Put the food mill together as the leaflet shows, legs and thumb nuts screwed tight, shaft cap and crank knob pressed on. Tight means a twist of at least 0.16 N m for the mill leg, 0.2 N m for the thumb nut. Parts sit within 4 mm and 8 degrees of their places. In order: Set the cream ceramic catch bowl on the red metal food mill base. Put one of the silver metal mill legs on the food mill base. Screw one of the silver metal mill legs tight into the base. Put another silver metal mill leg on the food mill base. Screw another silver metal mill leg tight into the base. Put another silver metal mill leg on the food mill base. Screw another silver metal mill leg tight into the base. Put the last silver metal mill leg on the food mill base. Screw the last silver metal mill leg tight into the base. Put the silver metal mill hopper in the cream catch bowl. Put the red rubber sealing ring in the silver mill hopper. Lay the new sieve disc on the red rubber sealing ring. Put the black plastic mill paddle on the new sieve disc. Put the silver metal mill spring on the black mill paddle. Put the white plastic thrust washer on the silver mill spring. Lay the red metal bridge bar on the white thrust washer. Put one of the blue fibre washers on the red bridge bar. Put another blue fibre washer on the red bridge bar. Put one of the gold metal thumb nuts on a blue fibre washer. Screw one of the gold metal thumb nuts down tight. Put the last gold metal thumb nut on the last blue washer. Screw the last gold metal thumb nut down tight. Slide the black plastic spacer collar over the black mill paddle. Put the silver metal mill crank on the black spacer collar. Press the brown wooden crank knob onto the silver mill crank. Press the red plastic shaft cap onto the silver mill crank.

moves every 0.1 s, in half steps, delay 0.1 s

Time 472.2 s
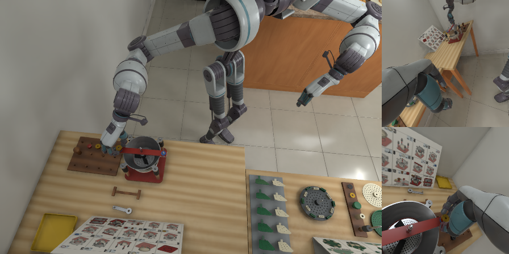C560 R428734355499600502442501418021t521537653i534580654m509579653e443706487 L649723415498600500579501562023t521472653i522412654m509446593e738679521

R498500499497402497500t499499499i500499500
R499500497497406497500t500500499i500499500
R496500499497408497500
R496498500499408497500e473464470
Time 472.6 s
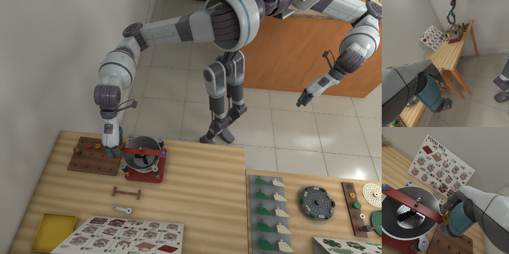C560 R428734355499600501505501400022t520536652i534579654m509580653e438694491 L649723415498600500579501562023t521472653i522412654m509446593e738679521

R496498500500408496500
R499500497500426496500t501497501i500500501m500499501e482496448
R499500497501458498500i500503501m500497501e494512461
R500500500500504500500e515540489
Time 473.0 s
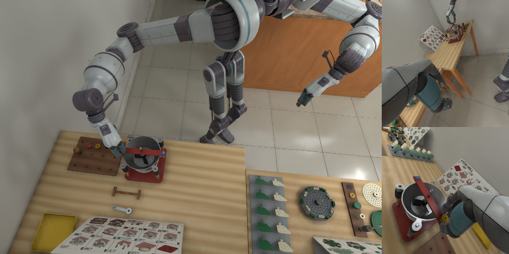C560 R428734355500600500551500414024t521535653i534580655m509579654e435692483 L649723415498600500579501562023t521472653i522412654m509446593e738678521

R501500503502550501500t500505499i500498499m500499499e527542523
R503498503500582500500t500501500i500498500m500499500
R504498501500594500500t500504500i500495500e528526543
R504498500498594499500t500498501m500501501
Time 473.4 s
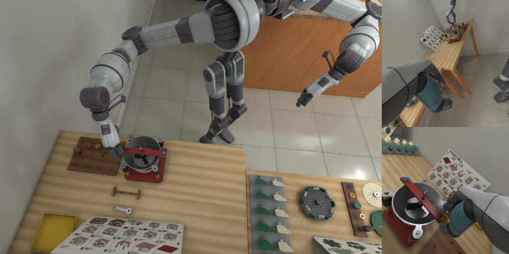C560 R428734356500600501508501400021t521536653i534579655m509578655e440699489 L649723415498600500579501562023t521472653i522412654m509446593e738679521

R503502499499596502500t501504499i500499499m500498499e529546509
R503502499499598502500t501508498i499498499m500496498
R503502499499602502500t501513496i499497498m499494497
R501500498499600502500t501511497i499496499
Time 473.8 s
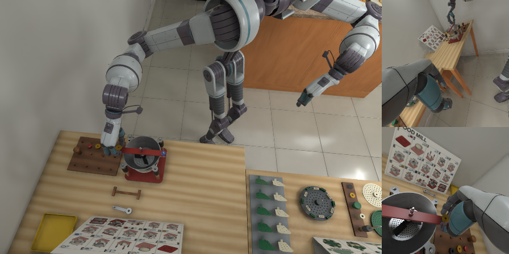C560 R428734355501600501444501417018t521539652i534578654m509577654e445709488 L649723415498600500579501562023t521472653i522412654m509446593e738679521

R501498498501596503500t501511497i499494498m500494498
R501498496501592503500t501509498i499495499m500495499e498528418
R501498496501566503500t500504499i500498499m500498499
Rt501500500i500501500m500501500
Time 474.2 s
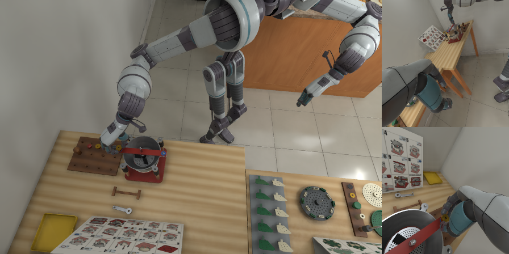C560 R429734355501600499407501463017t520538652i533577654m509576654e447717475 L649723415499600500579501562023t521472653i522412654m509446593e738678521

R500500500503470503500t501500500e488474525
R500500500504416501500t501500500i500502500m500501500
R499500504502390501500t501500500m500501500
R499498504498390499500
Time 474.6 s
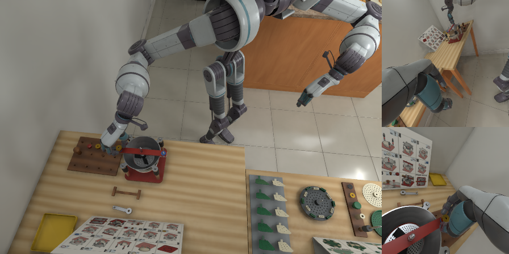C560 R428734355500600502431501428021t521537653i534579654m509578654e444709484 L649723415498600500579501562023t521472653i522412654m509446593e738679521

R497498501496396499500
R498498499497402497500m500500499
R498500499499406497500t500500499
R496500499499408497500
